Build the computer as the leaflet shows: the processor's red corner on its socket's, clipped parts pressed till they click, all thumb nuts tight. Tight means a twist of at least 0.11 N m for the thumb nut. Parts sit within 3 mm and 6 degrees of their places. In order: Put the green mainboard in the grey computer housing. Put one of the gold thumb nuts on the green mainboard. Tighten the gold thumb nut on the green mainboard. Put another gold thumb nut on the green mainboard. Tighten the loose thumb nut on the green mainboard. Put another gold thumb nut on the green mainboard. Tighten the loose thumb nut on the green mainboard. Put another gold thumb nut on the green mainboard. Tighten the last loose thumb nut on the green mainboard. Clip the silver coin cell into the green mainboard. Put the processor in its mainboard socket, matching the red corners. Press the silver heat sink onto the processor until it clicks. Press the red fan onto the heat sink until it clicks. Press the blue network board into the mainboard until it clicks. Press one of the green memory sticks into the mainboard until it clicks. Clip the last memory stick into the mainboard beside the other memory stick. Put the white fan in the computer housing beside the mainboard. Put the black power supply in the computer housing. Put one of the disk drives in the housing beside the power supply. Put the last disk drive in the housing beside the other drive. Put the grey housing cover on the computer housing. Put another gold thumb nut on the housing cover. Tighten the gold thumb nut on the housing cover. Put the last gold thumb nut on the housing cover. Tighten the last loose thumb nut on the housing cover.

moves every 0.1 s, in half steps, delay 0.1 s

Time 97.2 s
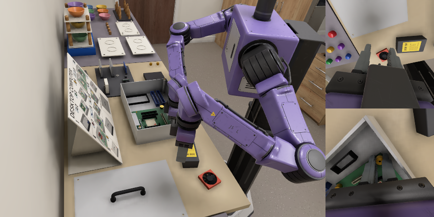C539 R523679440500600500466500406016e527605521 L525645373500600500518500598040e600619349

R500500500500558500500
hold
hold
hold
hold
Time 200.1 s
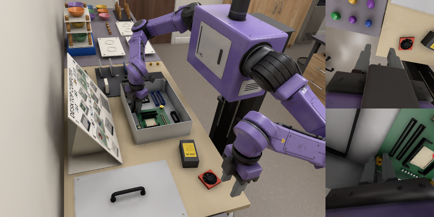C539 R481680465500600500571500429016e481616549 L558645346500600500467500594040e635619362

R498500501500640500500e500500500
R498500501500642500500
R498500501502636499500e499500498
R498500501502600499500
hold
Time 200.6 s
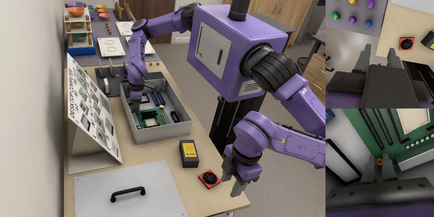C539 R481680465500600500486500401016e481615549 L558645346500600500467500594040e635619362

hold
hold
hold
hold
R501500502500502500515
R501500502500502500507
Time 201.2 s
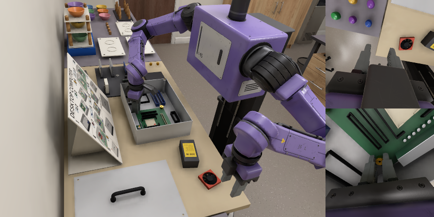C539 R481680465500600500478500403017e481615549 L558645346500600500467500594040e635619362

hold
hold
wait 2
R500476500
R498450501
R492416513e490460517
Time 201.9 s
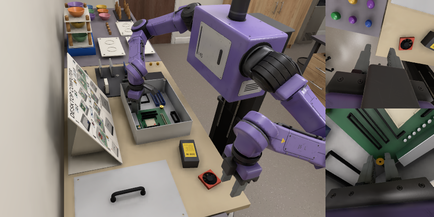C539 R481679466500600500477500403023e480614549 L558645346500600500467500594040e635619362

R486398532500498500508e497450534
R474404566500494500500e515444565
R462426597500490500500e537440592
R450458622500488500500e559440608
R444480634500488500500
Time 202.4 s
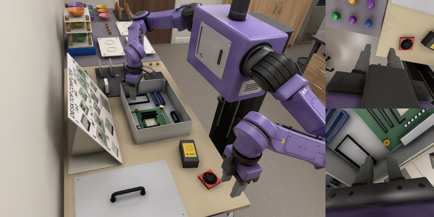C539 R478662474500600500479500402031e482605558 L558645346500600500467500594040e635619362

R443494640502486499500
R443498640503486500500
R445500639503484500500
R443500640501484502500
R443502640500486500500
